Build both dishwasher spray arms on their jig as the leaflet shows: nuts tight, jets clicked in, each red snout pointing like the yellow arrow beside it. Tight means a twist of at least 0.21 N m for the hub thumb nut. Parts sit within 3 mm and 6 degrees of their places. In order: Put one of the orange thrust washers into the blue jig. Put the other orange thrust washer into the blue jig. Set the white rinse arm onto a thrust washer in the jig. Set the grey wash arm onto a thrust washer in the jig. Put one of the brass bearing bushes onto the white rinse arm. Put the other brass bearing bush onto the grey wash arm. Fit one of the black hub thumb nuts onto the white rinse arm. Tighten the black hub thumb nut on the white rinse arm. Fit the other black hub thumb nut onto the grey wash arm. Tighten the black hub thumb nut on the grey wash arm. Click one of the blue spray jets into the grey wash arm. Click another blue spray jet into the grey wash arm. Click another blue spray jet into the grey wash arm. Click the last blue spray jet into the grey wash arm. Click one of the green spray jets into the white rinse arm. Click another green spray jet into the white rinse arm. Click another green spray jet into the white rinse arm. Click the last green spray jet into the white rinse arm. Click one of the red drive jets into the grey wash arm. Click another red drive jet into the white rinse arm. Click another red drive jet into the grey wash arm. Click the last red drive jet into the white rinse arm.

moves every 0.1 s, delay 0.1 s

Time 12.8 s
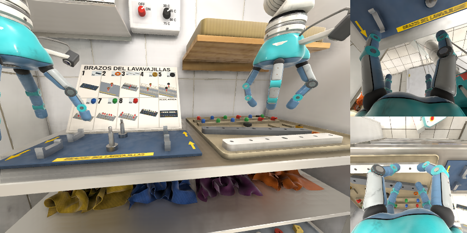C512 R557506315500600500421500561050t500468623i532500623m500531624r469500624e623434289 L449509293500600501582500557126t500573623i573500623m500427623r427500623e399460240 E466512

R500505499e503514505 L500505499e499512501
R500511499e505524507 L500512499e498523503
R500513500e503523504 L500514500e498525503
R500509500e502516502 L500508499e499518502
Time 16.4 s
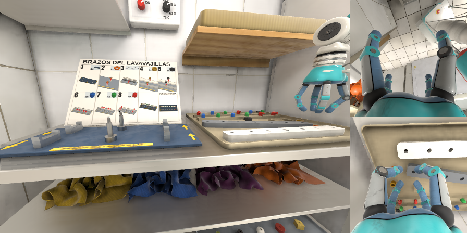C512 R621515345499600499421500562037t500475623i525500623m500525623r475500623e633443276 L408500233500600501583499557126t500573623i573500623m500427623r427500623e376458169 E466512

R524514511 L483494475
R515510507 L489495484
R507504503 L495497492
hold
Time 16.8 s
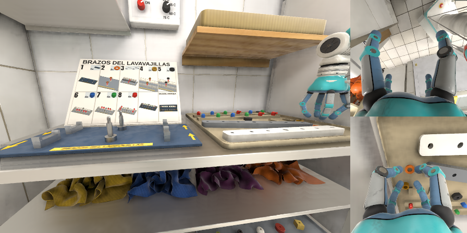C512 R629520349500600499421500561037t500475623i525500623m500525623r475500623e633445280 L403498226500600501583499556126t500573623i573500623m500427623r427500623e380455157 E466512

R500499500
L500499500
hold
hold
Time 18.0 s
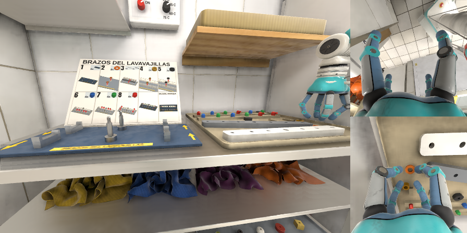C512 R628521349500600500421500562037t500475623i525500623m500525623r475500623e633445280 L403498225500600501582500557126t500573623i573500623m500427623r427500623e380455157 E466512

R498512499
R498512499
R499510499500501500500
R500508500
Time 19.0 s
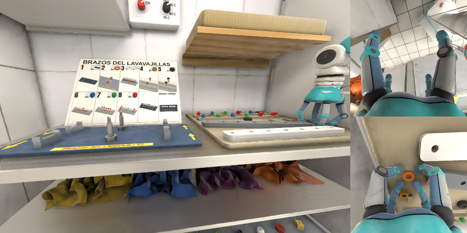C512 R628527349500600500422500562034t500477623i524500623m500524623r476500623e633446282 L403498225500600501583500557126t500573623i573500623m500427623r427500623e380455157 E466512

Rt500505500i495500500m500495500r505500500
Rt500503500i497500500m500495500r505500500
Rm500495500r505500500
Rt500502499i496500498m500496498r504500498
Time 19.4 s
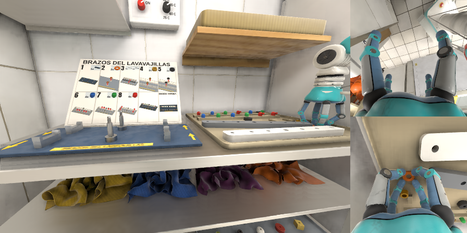C512 R628527349500600500422500562021t500484623i517500623m500518623r482500623e633446282 L403498225500600501583500557126t500573623i573500623m500427623r427500623e380455157 E466512

Rt500505497i491500496m500492496r508500496
hold
R500500500r506500498
R500497500t500503499i494500498m500495498
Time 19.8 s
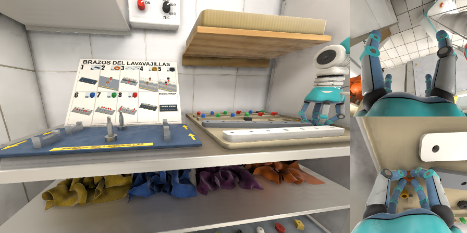C512 R628527349500600500422500562017t500486622i514500622m500516622r484500622e633446282 L403498225500600501583500557126t500573623i573500623m500427623r427500623e380455157 E466512

R500494500t500502500i494500498m500495498r505500498
R501491500t500502500i493500497m500494498r506500497
R500489499
hold
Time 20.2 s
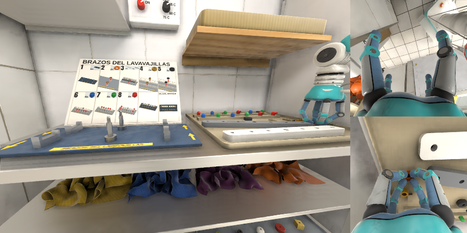C512 R628525349500600499422500562012t500488621i513500622m500514621r485500622e633445281 L403498225500600501582500557126t500573623i573500623m500427623r427500623e380455157 E466512

hold
R501498500
hold
R500497500
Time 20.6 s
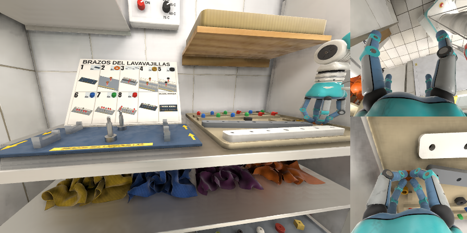C512 R628524348500600499422500562012t500488621i513500622m500513621r485500622e633445281 L403498225500600501583500557126t500573623i573500623m500427623r427500623e380455157 E466512

R498491500
R494484499
R482478496501499499500
R468476495501499498500
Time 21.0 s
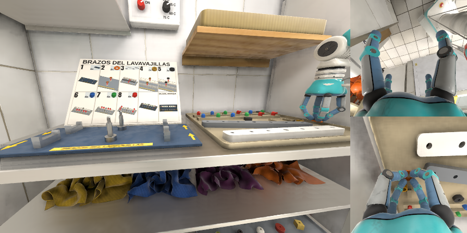C512 R626520348500600500422500562012t500488621i513500622m500513621r485500622e633444279 L403498225500600501583500557126t500573623i573500623m500427623r427500623e380455157 E466512

R457478494501499498500
R451481493501499499500e500501503
R449485493501499499500e500503508
R447487493501500498500e498504515
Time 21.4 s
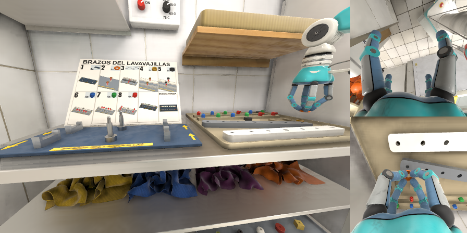C512 R609512346503600502421501561012t500488621i513500622m500513621r485500622e633443279 L403498225500600501582500557126t500573623i573500623m500427623r427500623e380455157 E466512

R447488493501500498500
R446489493501499499500
R447491493501499499500
R447492494501500499500
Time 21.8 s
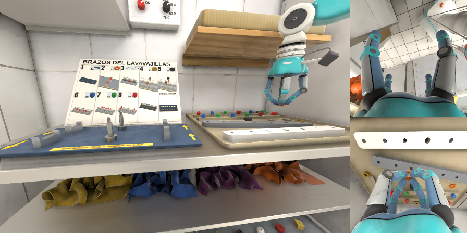C512 R583507343506600504420502560012t500488621i513500622m500513622r485500622e630446291 L403498225500600501583500556126t500573623i573500623m500427623r427500623e380455157 E466512

R446493494501500500500
R446494493501500500500
R446494493
R447494494501500499500
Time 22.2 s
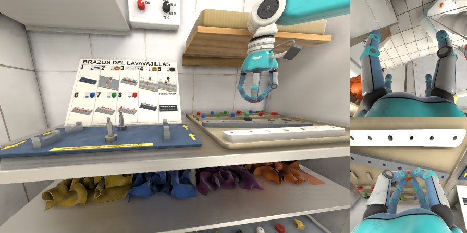C512 R559504340507600506420502560012t500488621i513500622m500513622r485500622e620455312 L403498225500600501583500557126t500573623i573500623m500427623r427500623e380455157 E466512

R446495494e456517546
R446496494
R446496495501500499500
R447497495
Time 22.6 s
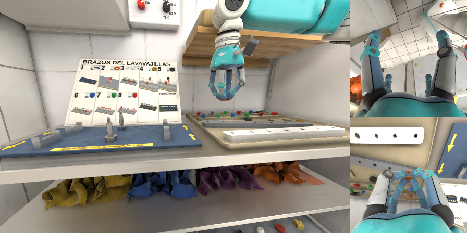C512 R535503338509599507420503560012t500488621i513500622m500513622r485500622e599462330 L403498225500600501583500557126t500573623i573500623m500427623r427500623e380455157 E466512

R446497496501500500500e447497520
R446498497502501500500e447488513
R446498499503501500500e447490509
R447499500503500501500e449496506
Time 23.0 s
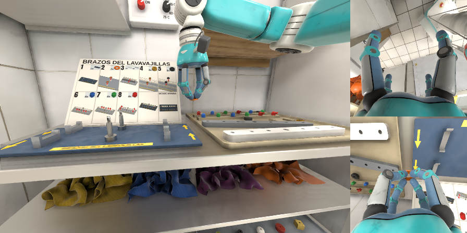C512 R514503337510599509421503561012t500488621i513500622m500513622r485500622e581460336 L403498225500600501583500557126t500573623i573500623m500427623r427500623e380455157 E466512

R446500501502500502500e448498502
R446501502502500502500e449501499
R446502502500501502500
R448503502498501504500
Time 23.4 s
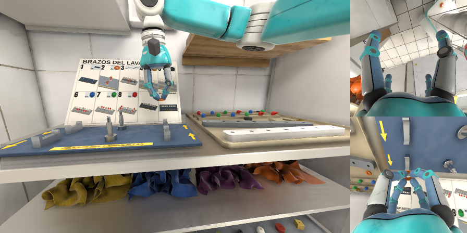C512 R488504338509599512421500561012t500488621i513500622m500513622r485500622e552460337 L403498225500600501583500556126t500573623i573500623m500427623r427500623e380455157 E466512

R452506502496500505500
R458507501494500505500
R468506500493500505500
R480503500494500504500
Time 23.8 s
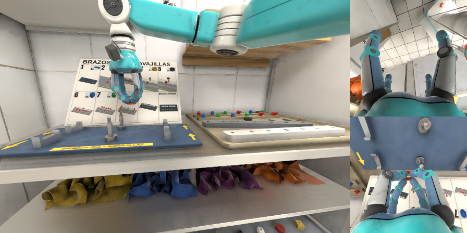C512 R469507338504600505422500562012t500488621i513500622m500513622r485500622e539463334 L403498225500600501583500557126t500573623i573500623m500427623r427500623e380455157 E466512

R491501499497500503500
R498499499
hold
hold
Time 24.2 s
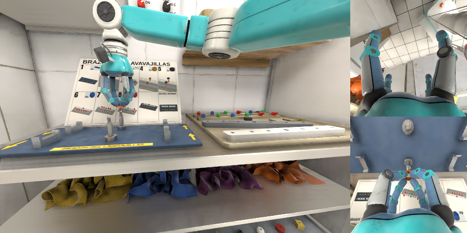C512 R463508338500600500422500562012t500488621i513500622m500513622r485500622e535465333 L403498225500600501583500556126t500573623i573500623m500427623r427500623e380455157 E466512

hold
hold
hold
R501498499
